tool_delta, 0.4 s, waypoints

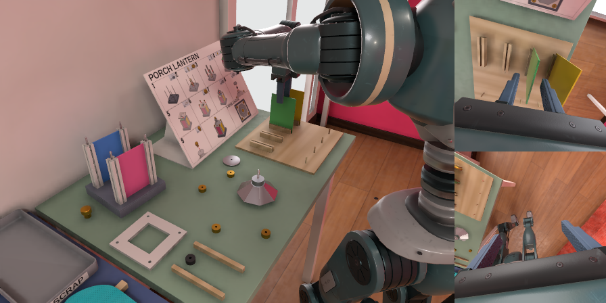R 580 231 910, 0 100 0, 99 0 15, 110. L 183 488 1054, 0 100 0, 54 0 84, 39. Base. Camera 614, 0 55 83, 100 0 0

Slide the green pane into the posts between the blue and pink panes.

L500500517500500500490 B500500500
